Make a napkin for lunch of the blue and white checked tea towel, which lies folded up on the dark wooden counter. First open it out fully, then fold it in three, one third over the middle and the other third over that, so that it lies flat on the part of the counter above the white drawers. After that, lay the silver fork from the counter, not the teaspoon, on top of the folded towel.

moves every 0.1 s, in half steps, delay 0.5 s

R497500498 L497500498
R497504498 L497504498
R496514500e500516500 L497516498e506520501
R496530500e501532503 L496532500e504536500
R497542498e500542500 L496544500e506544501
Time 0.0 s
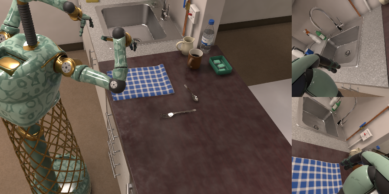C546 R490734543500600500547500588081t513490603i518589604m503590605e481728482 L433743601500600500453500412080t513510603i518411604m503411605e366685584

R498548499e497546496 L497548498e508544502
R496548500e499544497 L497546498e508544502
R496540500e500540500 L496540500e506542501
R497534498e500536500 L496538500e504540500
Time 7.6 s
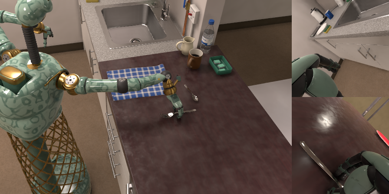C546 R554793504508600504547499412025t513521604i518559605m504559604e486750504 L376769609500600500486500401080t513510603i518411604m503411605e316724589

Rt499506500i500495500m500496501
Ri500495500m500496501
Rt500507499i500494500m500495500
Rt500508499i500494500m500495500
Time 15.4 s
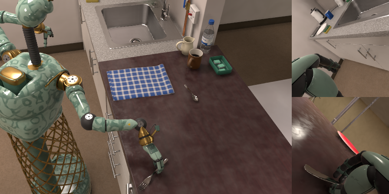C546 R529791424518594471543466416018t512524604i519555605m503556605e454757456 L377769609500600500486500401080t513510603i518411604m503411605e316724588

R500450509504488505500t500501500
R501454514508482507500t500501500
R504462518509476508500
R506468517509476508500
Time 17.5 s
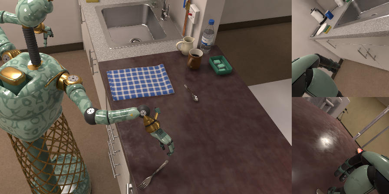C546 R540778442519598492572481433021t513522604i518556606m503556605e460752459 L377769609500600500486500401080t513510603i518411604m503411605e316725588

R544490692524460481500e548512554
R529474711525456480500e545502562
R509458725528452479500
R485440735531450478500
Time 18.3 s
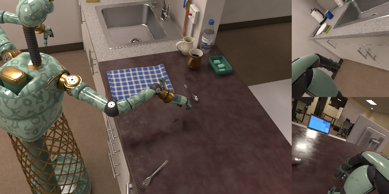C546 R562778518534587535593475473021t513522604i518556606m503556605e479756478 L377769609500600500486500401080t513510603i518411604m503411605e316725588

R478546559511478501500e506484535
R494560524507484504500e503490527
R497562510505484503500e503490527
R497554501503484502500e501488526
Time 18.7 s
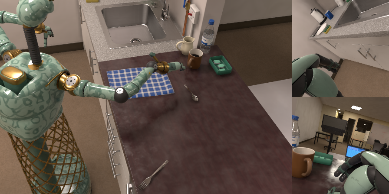C546 R551764568526573563593464504021t513522604i518556606m503556605e485750495 L377769610500600500486500401080t513510603i518411604m503411605e316725588

R497546489501486503500
R497536480501486503500
R498526471499486502500
R498516462496486503500
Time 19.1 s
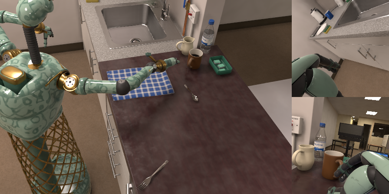C546 R549776577514569571592465515021t513522604i518556606m503556605e486748500 L377769609500600500485500401080t513510603i518411604m503411605e316724588

R498508455495486504500
R499498449494486503500e499484518
R497488448492484502500e495480520
R491486454483482497500e494480524
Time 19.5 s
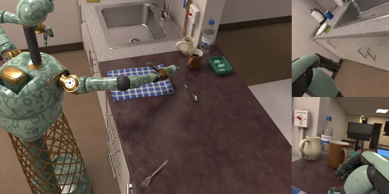C546 R549785574505569572591467526021t513522604i518556606m503556605e486744504 L377769609500600500486500401080t513510603i518411604m503411605e316725588

R486494467468478487500e491478536
R483504486451472468500e488476558
R484510500440464455500e481480574
R487504507439462450500e478486580
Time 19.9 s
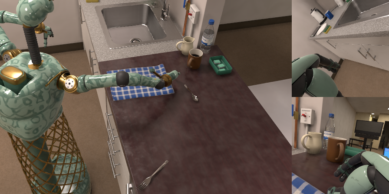C546 R549785563495572569588470537021t513522604i518556606m503556605e485740506 L377769609500600500486500401080t513510603i518411604m503411605e316724588

R491494511444462448500e473490577
R494484515449462451500e472498571
R496474516455466454500e470502566
R500464504466482463500e470500554
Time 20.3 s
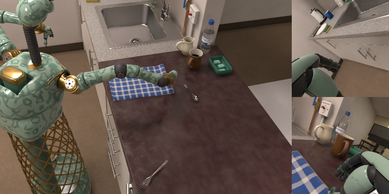C546 R547786558501592540570471565021t513522604i518556606m503556605e482734518 L377769609500600500486500401080t513510603i518411604m503411605e316725588

R510454474488516480500e473494535
R521452438515550497500e484486512
R523460419532564509500e493484496
R517472420535562511500e499486490
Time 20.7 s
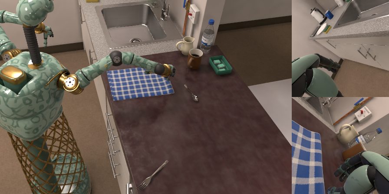C546 R547783561531595506538482591021t513522604i518556606m503556605e475732533 L377769609500600500486500401080t513510603i518411604m503411605e316724588

R510480432534552510500e499488490
R505484446527542508500
R504488456522534506500
R501492466516526504500
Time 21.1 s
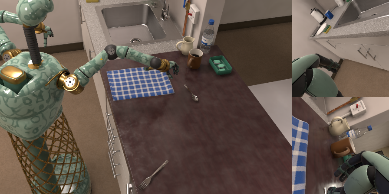C546 R552773550536593501561475575021t513522604i518556606m503556605e471728537 L377769609500600500486500401080t513510603i518411604m503411605e316724588

R498496478510516503500
R497498489504508500500
hold
hold
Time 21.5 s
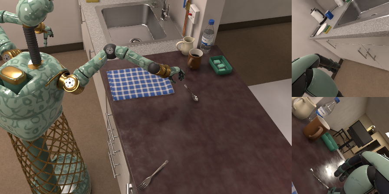C546 R554769537532594511584467543021t513522604i518556606m503556605e470725534 L377769609500600500486500401080t513510603i518411604m503411605e316724589

hold
R509516505502502492500t500504500i500494499m500496500
R520534509507506483500
R525542509507508479500t500504500i500494499m500496500
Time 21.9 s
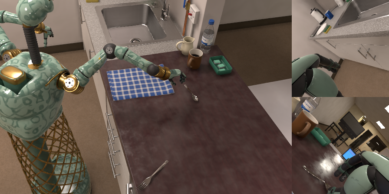C546 R554769534532594513587466535021t513522604i518556606m503556605e470724533 L377769609500600500486500401080t513510603i518411604m503411605e316724589

R526544510507508479500t500504500i500496500m500496500
R526546510507508479500i500497500m500496500e516564525
R526544510507508479500t500504500i500497500m500496500
R522540510506508481500t500504500i500496500m500496500
R518536508507506483500t500504500m500496500
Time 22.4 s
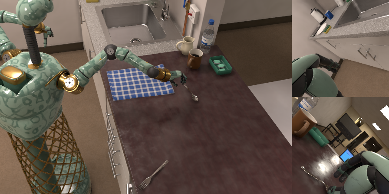C546 R558774536540591514585458531014t513525604i518551605m503553605e472729535 L377769609500600500486500401080t513510603i518411604m503411605e316724588

R515532506503504490500t500504500i500496500m500496500
R511528504t500504500i500496500m500495500
R513520505t500504500
R516510504t500502500i500499500m501500500
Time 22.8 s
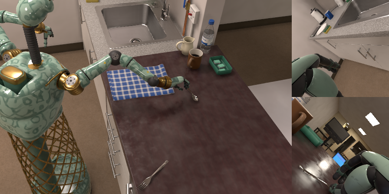C546 R565784538554583515579444523006t513529604i518548605m503549605e476743539 L377769609500600500485500401080t513510603i518411604m503411605e316724588

R519504506t500505499i500496499m501499500
R521500507
R521500507t501508497i499493498m500497499
R521500507
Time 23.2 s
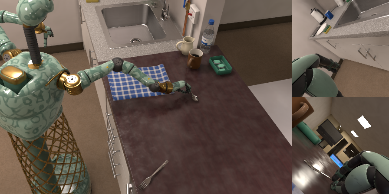C546 R569791540559579515576439520000t513533604i518544605m503544605e478751538 L377769609500600500486500401080t513510603i518411604m503411605e316724588

R521502507502498501500t501503499i499496499
R519498506503500499500
R512494500
Rt501503499i500497499m500499500
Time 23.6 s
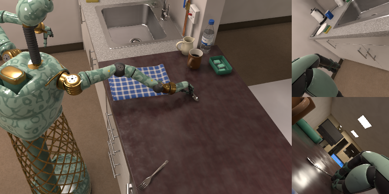C546 R575792541559579515576439520000t512536604i518543606m504543605e481754533 L377769609500600500486500401080t513510603i518411604m503411605e316724588

Rm500499500
hold
hold
hold
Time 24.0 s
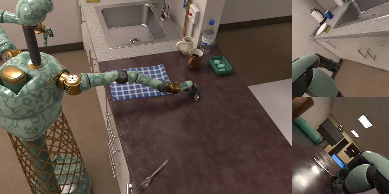C546 R580792543559579516577439520000t512535604i518542606m504542605e484759525 L377769609500600500485500401080t513510603i518411604m503411605e316724589

Ri500498499
Rt500503498
hold
hold
R474502493t501504499
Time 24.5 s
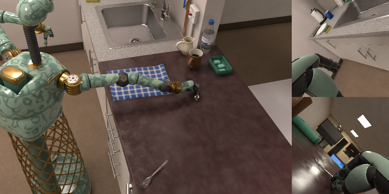C546 R580792543559579516576439520000t512535604i518542605m503541605e484759524 L377769609500600500486500401080t513510603i518411604m503411605e316724588

R456500485
R458496477497504501500t501503499m500499499
R469498469497508505500t501503499i501500500
R484498463498510508500i500501500
R494498462498512508500m500499500
R500500470499512506500i500501500
